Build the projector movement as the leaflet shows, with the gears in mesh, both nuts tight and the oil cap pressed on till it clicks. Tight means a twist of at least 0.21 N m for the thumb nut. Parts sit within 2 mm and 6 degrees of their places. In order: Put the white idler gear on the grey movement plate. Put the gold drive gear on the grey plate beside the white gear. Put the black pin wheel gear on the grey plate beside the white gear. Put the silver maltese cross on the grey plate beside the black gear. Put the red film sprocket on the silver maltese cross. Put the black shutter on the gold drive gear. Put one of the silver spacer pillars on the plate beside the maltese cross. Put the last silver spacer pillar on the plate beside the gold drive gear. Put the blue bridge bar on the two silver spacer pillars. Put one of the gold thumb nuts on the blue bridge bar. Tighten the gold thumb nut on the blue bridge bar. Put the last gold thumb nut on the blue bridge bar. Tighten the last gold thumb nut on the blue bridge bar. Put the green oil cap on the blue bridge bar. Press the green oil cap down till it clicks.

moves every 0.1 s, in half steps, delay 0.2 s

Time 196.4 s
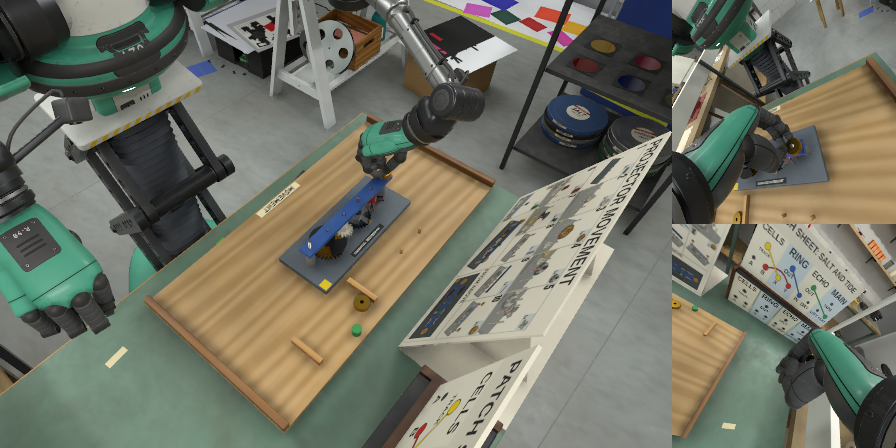C552 R439615311501600500571500430000t521544580i517548624m506544575r490540566l478538559e342595339 L522656402500600500591500459000t508456620i525438626m507446623r490457555l478459551e508595461

Lt505521504i500492499m501484502r500501506l501503506
L510504510t505523504i500490499m500486501r500502508l501501507
Lt507525505i499491500m499490501
Lt510521503i499496500
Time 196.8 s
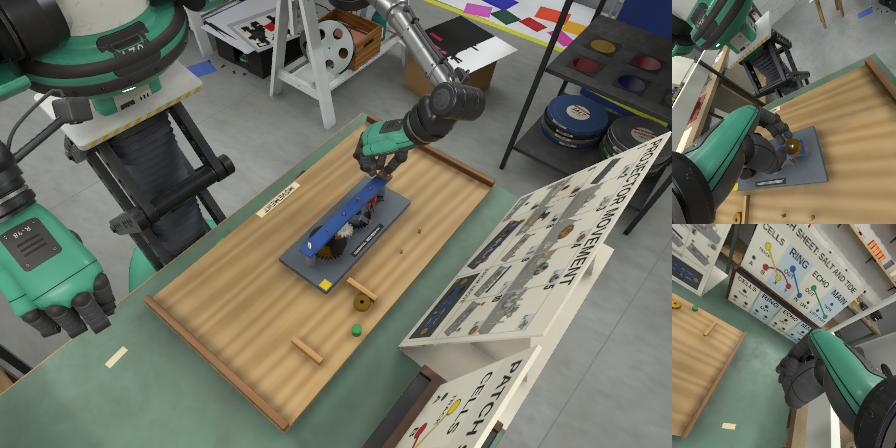C552 R439615311501600500571500430000t521544580i517548624m506544575r490540566l478538559e342595338 L523655402500600500591500459011t506461620i524434625m507435625r490458561l479461556e508595461

Lt507508501l500500501
Lt502498500i500501500m500499500
L496498498t499494500
L496498498t498495500
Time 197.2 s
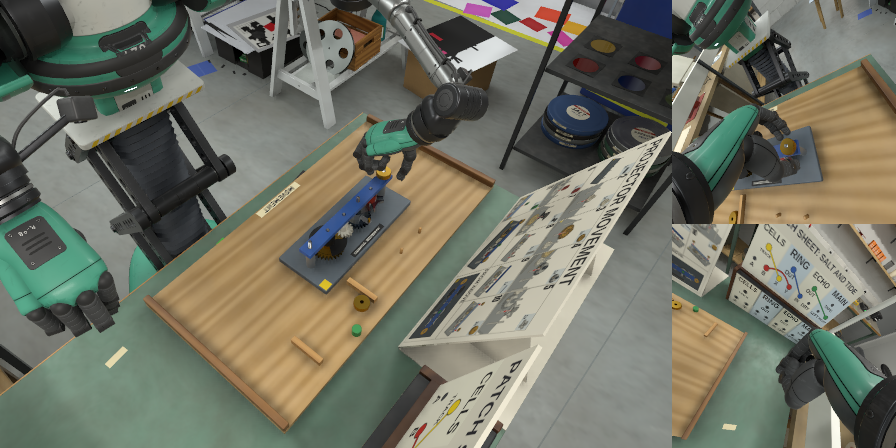C552 R440615311500600500571500430000t521544580i517548624m506544575r490540566l478538559e342595338 L524656403500600500591500459040t517484625i523428625m506429625r490460566l479461559e509595462

Lt499497500
hold
hold
hold
L500490500
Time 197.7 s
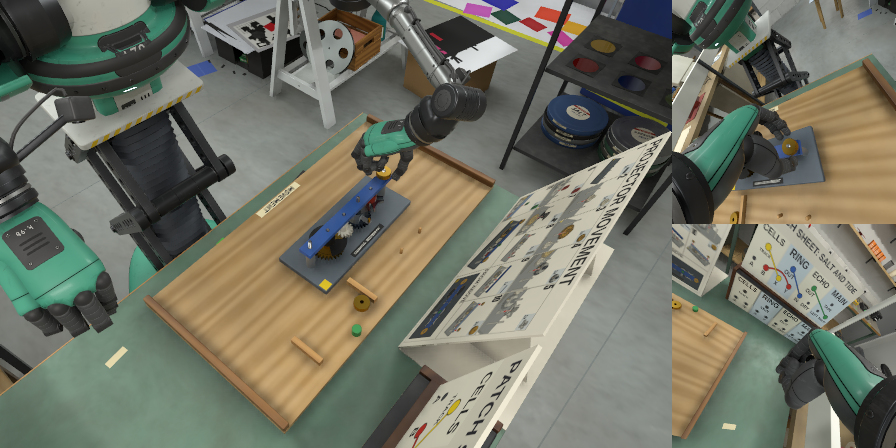C552 R440615311500600500571500430000t521544580i517548624m506544575r490540566l478538559e342595338 L523656403500600501591500459034t515478625i523429625m506429625r490460566l479461559e508595461

L500484500
L499476496500494500500
L498474491500484500500
L496474480500470500500
L494480471500454500500e501490507
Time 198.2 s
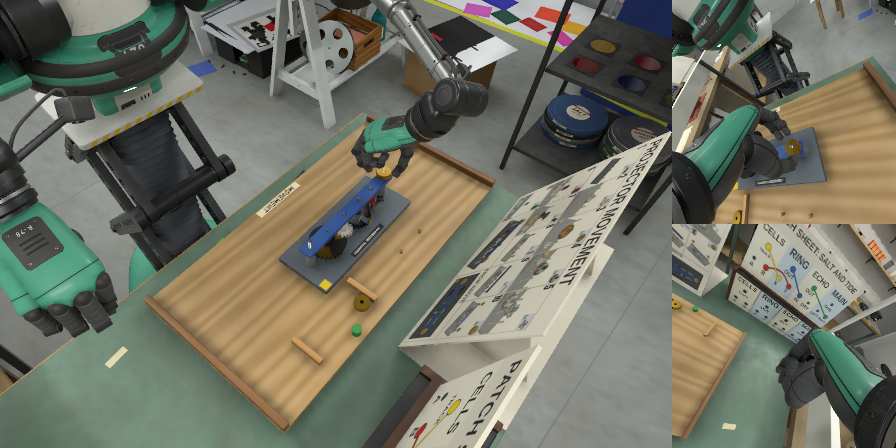C552 R440615311500600500571500430000t521544580i517548624m506544575r490540566l478538559e342595338 L523653403500600501592500461034t515478625i523429625m506429625r490460566l479461559e508594462

L492488462500442500500e504492507
L493496457500434500500e504494517
L492500455497432500500
L492504455497430500500
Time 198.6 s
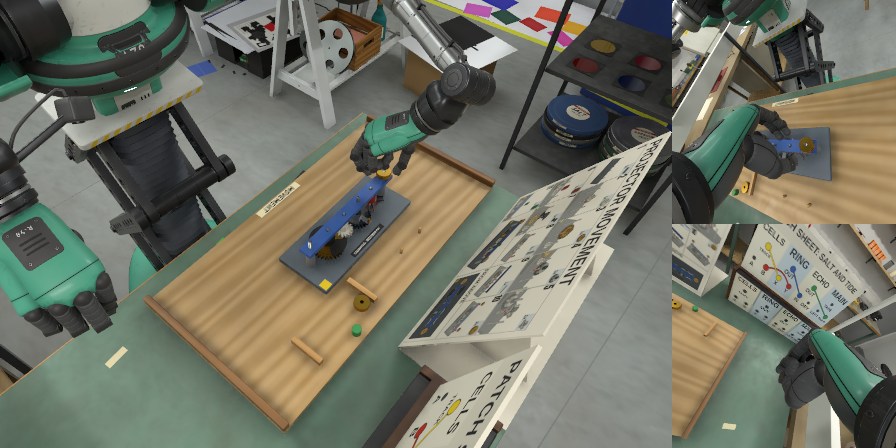C552 R439615311500600500571500430000t521544580i517548624m506544575r490540566l478538559e342595338 L522649397500600501600500490034t515478625i523429625m506429625r490460566l479461559e509592462

L492508455498430501500
L492508455500430500500
L492508455499430498500e509492529
L490506454497430500500e506484529
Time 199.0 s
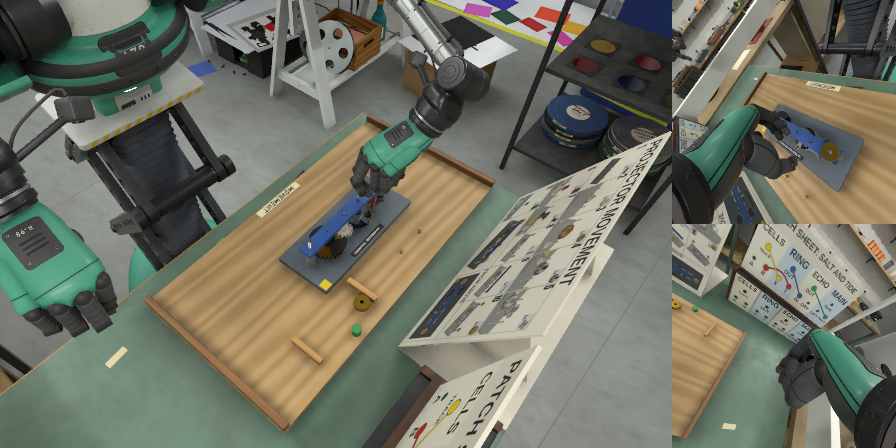C552 R440615311500600500571500430000t521544580i517548624m506544575r490540566l478538559e342595338 L521650387500600501592500539034t515478625i523429625m506429625r490460566l479461559e510593467

L489508455497430500500e503480523
L492506455499430498500e500474516
L492508455499432498500
L490508454497432500500
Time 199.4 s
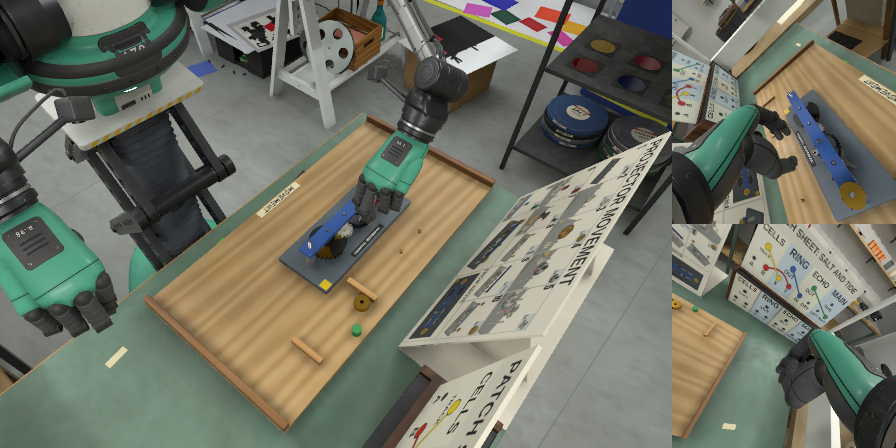C552 R440615311500600500571500430000t521544580i517548624m506544575r490540566l478538559e342595338 L519651378499600501561500579034t515478625i523429625m506429625r490460566l479461559e511590472

L490510454499430498500
L490508454499430498500
L489508455499430498500e473446452
L489508455499430498500e471460446
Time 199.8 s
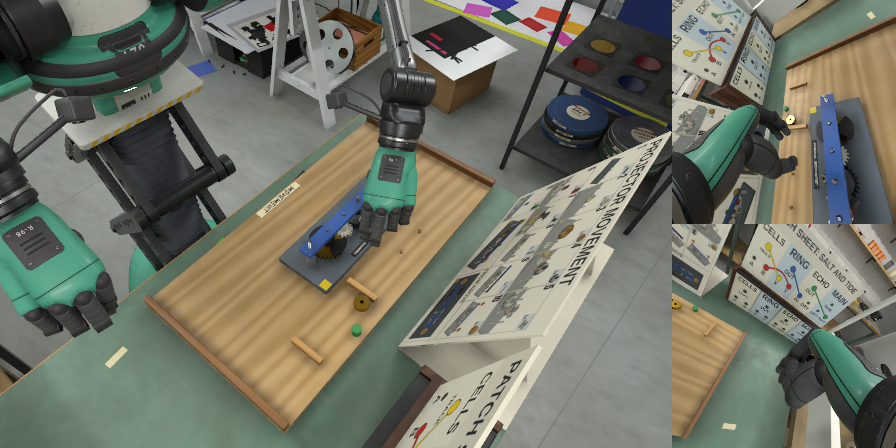C552 R440615311500600500571500430000t521544580i517548624m506544575r490540566l478538559e342595338 L517653368499600501516499599034t515478625i523429625m506429625r490460566l479461559e510583471

L489510455499432496500e473482442
L490510454499432496500e477506441
L492514452499430498500e475520435
Re500500500 L493516454499430498500e471532430
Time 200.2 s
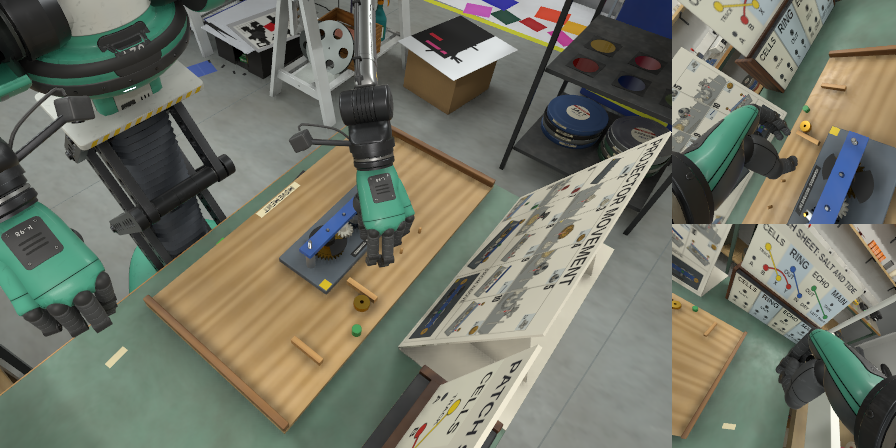C552 R439615311500600500571500430000t521544580i517548624m506544575r490540566l478538559e342595338 L515655359499600501466499594034t515478625i523429625m506429625r490460566l479461559e505575460

L493524457500436497500e468544430
L493526459500442497500e467552434
L493532472500458497500e474554449
L496532485500474497500e482542468
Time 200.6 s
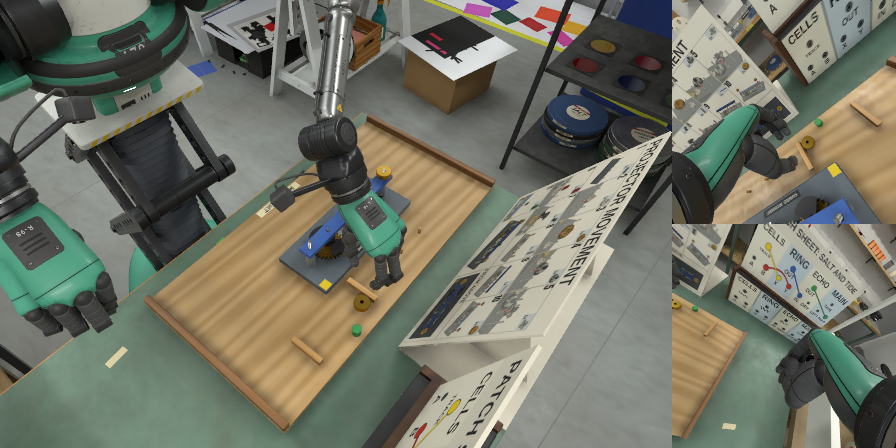C552 R440615311500600500571500430000t521544580i517548624m506544575r490540566l478538559e342595338 L514658349499600500426500567034t515478625i523429625m506428625r490460566l479461559e499581447

L501520494500488497500e490526485
L500508500
hold
L497500500500500500500
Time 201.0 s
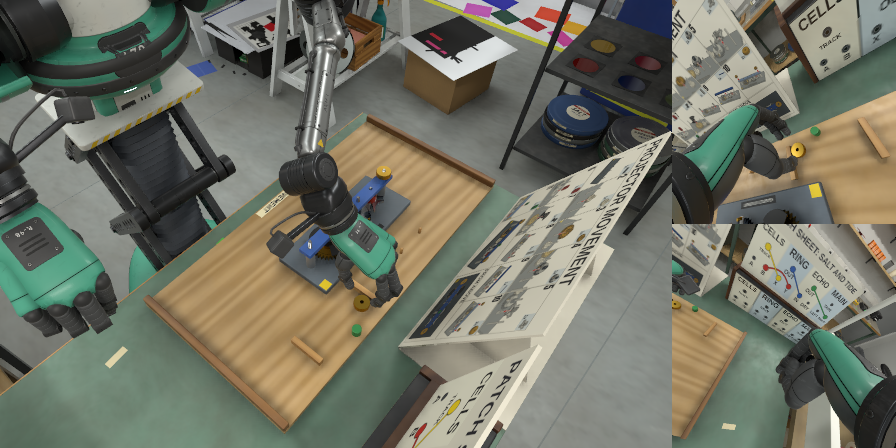C552 R440615311500600500571500430000t521544580i517548624m506544575r490540566l478538559e342595338 L513664345500600500413500550034t515478625i523429625m506428625r490460566l479461559e495590439

hold
hold
hold
hold
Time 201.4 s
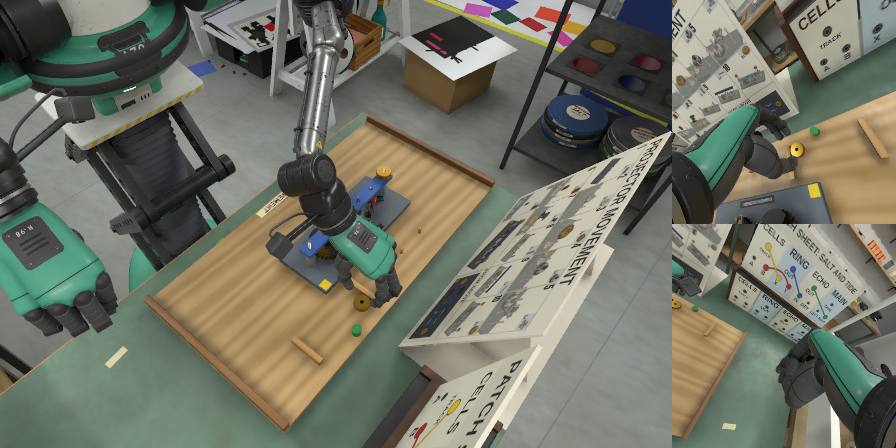C552 R439615311500600500571500430000t521544580i517548624m506544575r490540566l478538559e342595339 L513665345500600500413500549034t515478625i523429625m506428625r490460566l479461559e495591439

hold
L503500503
hold
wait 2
L500512500
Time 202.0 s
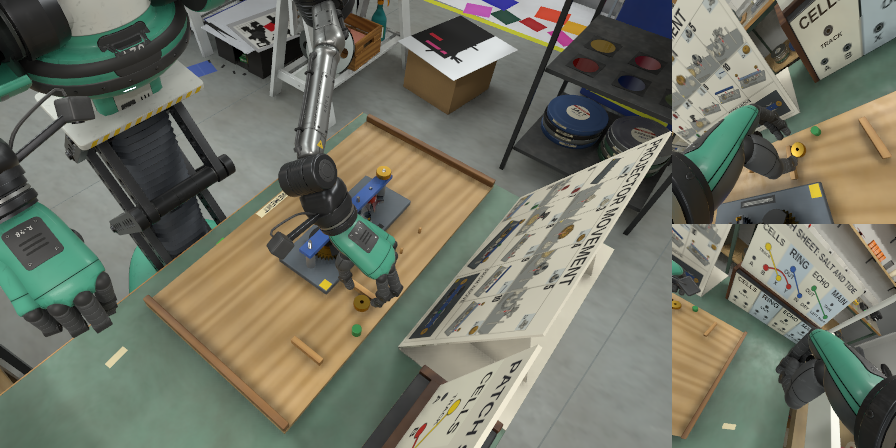C552 R439615311500600500571500430000t521544580i517548624m506544575r490540566l478538559e342595338 L513665345501600500413500549034t515478625i523429625m506428625r490460566l479461559e495591440

L501524502
L501532502498500501500
L500532500
L500528500
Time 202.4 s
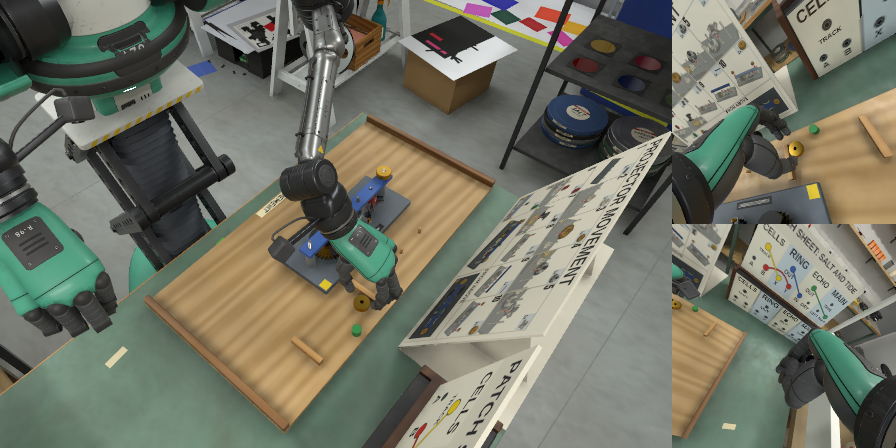C552 R439615311500600500571500430000t521544580i517548624m506544575r490540566l478538560e342595338 L513668345500600500413500549034t515478625i523429625m506428625r490460566l479461559e495592439

L498520501
L498510501
hold
L500500500
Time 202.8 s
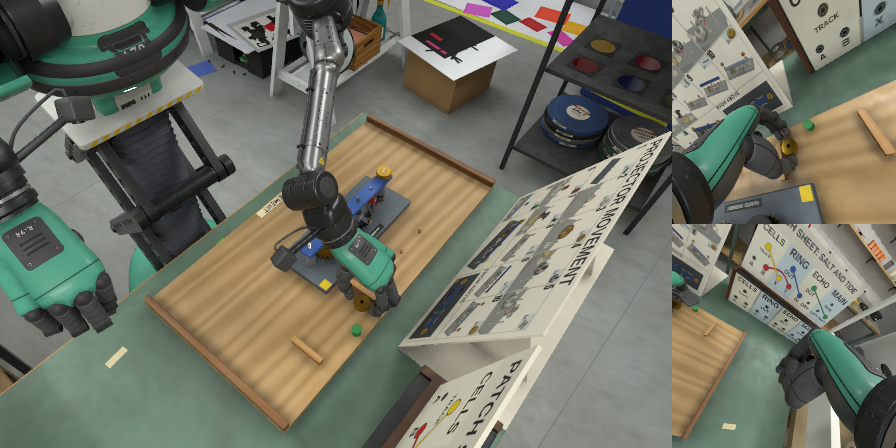C552 R440615311500600500571500430000t521544580i517548624m506544575r490540566l478538559e342595338 L513673345500600500413500549034t515478625i523429625m506428625r490460566l479461559e495595439

hold
Lt500497500i500502500m500502500
Lt500495500i500505500m500505500
Lt500495500
Lt500495500i500505500m500505500
Lt500495500i500505500m500499500
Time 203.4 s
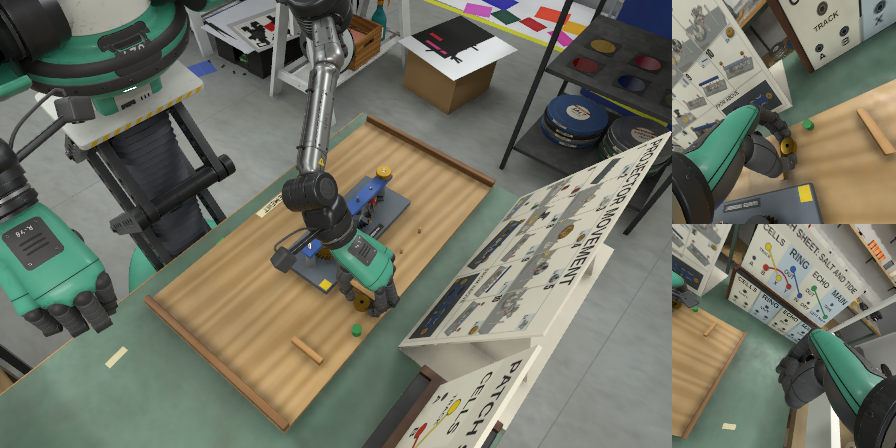C552 R440615311500600500571500430000t521544580i517548624m506544575r490540566l478538560e342595338 L513674345500600499413500549028t515475625i523432625m506431625r490460566l479461559e495596439

Lt499500500i500505500
Lt500495499i500502500m500503499
Lt501489497i499504498m500507498r500500498l500499498
Lt502484495i499506497m500509497r500500497l501500497
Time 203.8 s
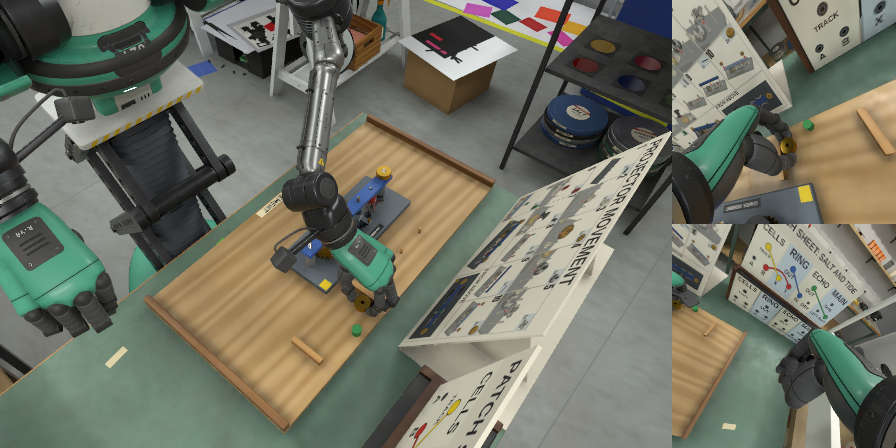C552 R440615311500600500571500430000t521544580i517548624m506544575r490540566l478538559e342595338 L513674345500600499413500549025t515473625i524435626m506431626r490460566l479461559e495596439

Lt502486496m499507498l501499497
Li499510498m499507498r500500497l501499497
Li498511498r500500497
Ll500500498
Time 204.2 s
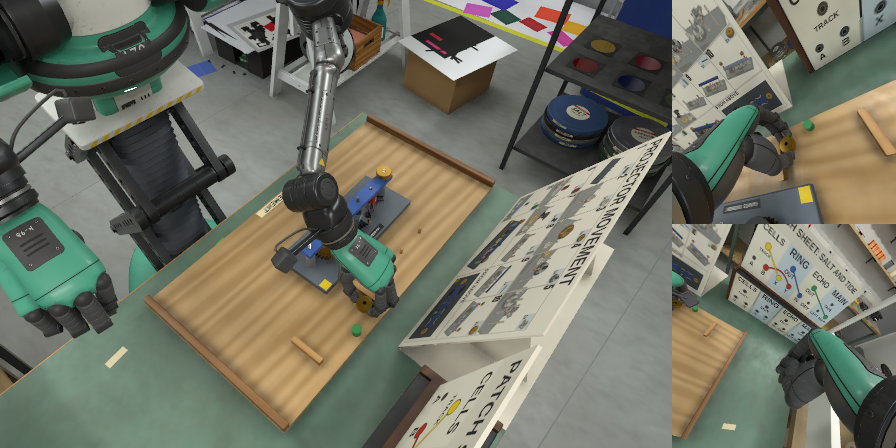C552 R440615311500600500571500430000t521544580i517548624m506544575r490540566l478538559e342595338 L513674345500600499413500549020t515469624i524433625m506433625r490460563l479460557e495596439

L498498501r500500497l500500498
L498492501
L498486501500498500500r500499497l500499498
L498478504500494500500
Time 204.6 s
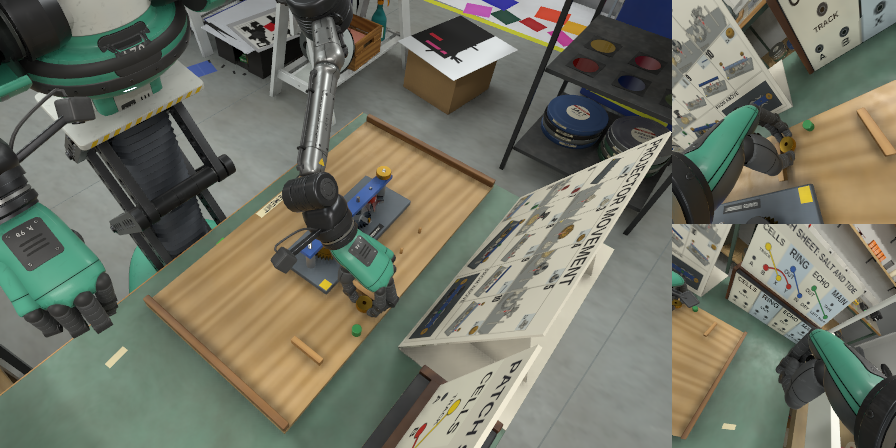C552 R440615311500600500571500430000t521544580i517548624m506544575r490540566l478538559e342595338 L513673345500600499413500550020t515469624i524434626m506434625r490460559l479460554e495596439

L495474507500486500500
L488470510500472500500t502492498i499508497m500504498r500499499l500499498e490480490
L480468514500460500500m500503499e483478483
L476462518502446499500t502490498r500499499e474480475
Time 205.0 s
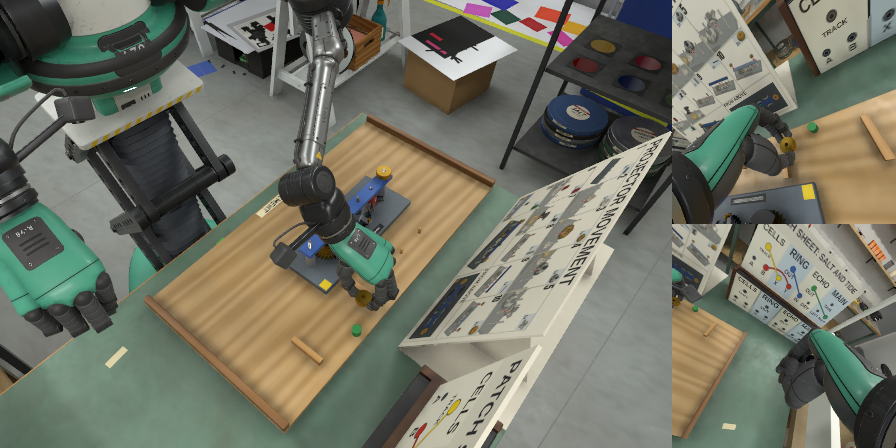C552 R440615311500600500571500430000t521544580i517548624m506544575r490540566l478538559e342595338 L513669346500600499410500543020t515470624i524434626m506435625r490459557l478459552e495594439

L471462521502436499500t502488497r499499499e469488471
L469458523500432500500t502487496i499508498m500504499e466492468
L471462524500430500500t502486496i499509498
L469464523501430502500r500499500e465514470
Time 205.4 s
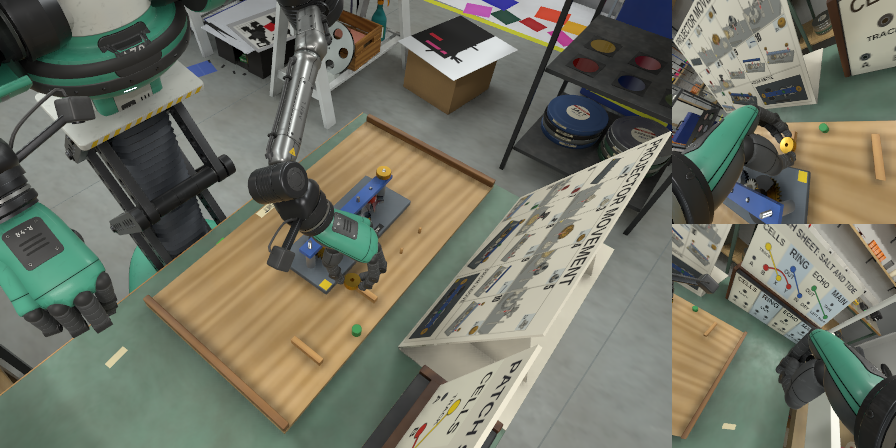C552 R440615311500600500571500430000t521544580i517548624m506544575r490540566l478538559e342595338 L507662350501600499400501504020t515471624i524435625m506435625r490458556l478458551e490590434

L468466524503430500500e466532471
L469468525503430500500e466540471
L472470526501428502500
L470474527500428500500
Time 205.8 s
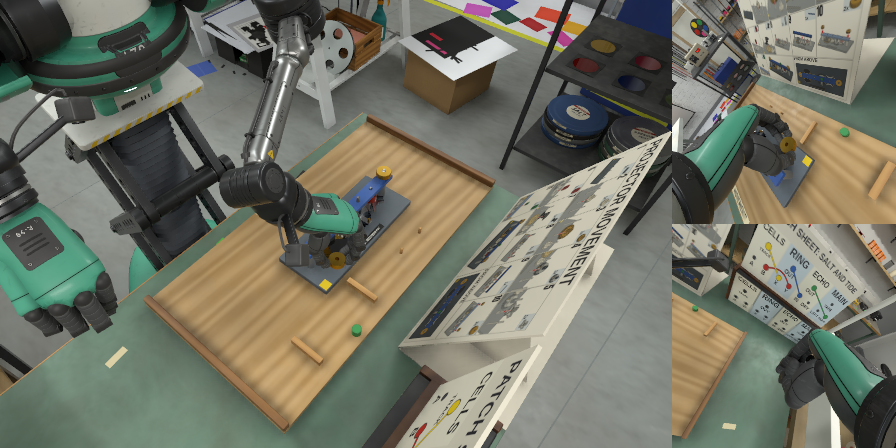C552 R439615311500600500571500430000t521544580i517548624m506544575r490540566l478538559e342595338 L501654355501600499410500456020t516470624i524434626m506435625r490457556l478458550e484592429

L470478527502432499500e456484472
L471484524503436500500e451468475
L477486519500442500500e458472477
L483500514500456500500e471492490
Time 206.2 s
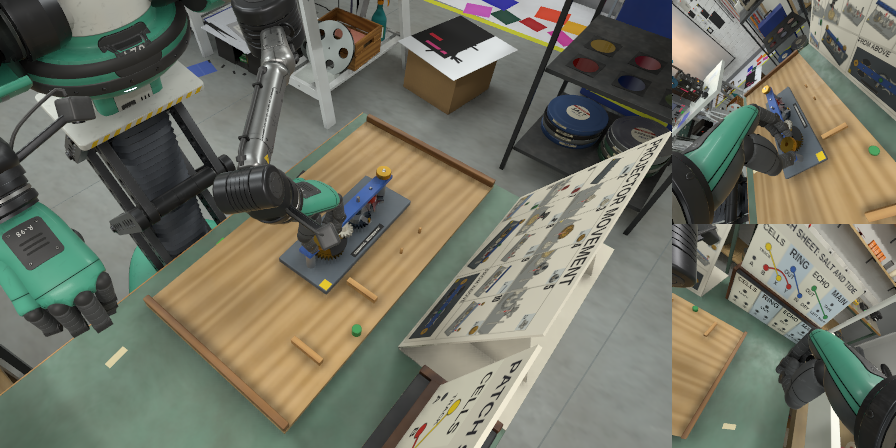C552 R440615311500600500571500430000t521544580i517548624m506544575r490540566l478538559e342595338 L495649360501600500443501418020t516470624i524434626m506435625r490457556l478458550e476595423

L489514509500472500500e482506494
L495514507501486502500t502489497m500503499
Lt501492498i498508498m500502499
hold
